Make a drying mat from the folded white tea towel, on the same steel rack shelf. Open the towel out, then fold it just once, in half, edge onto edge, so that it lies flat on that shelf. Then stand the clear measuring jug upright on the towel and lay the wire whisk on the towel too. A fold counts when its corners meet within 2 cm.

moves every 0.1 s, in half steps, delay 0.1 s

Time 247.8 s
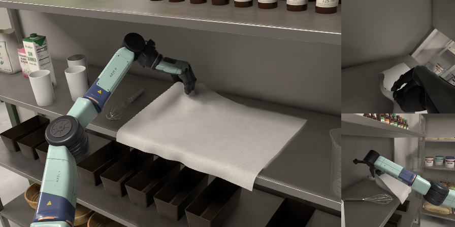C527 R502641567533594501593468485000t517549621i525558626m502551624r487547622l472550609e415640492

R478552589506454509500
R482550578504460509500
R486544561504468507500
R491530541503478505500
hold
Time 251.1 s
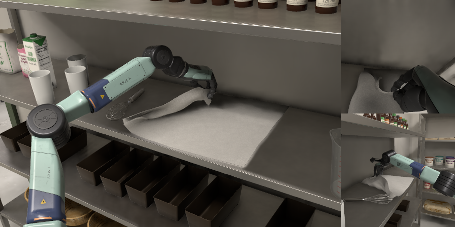C527 R519643557523596517592473528000t517549621i525558626m502551624r487547622l472550609e407626484

R592502427
R601506441499496496500
R607510456499496496500
R612512471499494496500
R615514481
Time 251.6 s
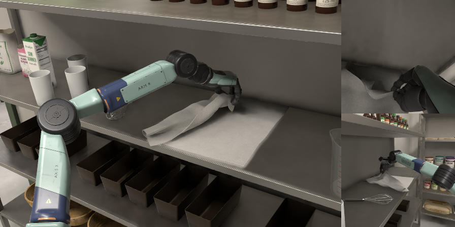C527 R538643544525595516591471531000t517549621i525558626m502551624r487547622l472550609e416621480

R617518491500496498500
R617522499500496498500
R615526508500496498500
R610526513501496496500
R598526514501496498500
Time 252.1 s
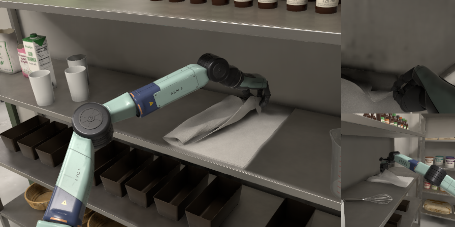C527 R560647543525595516589470534000t517549621i525558626m502551624r487547622l472550609e438625480

R581522512501496498500
R553516508
R528508506
hold
hold
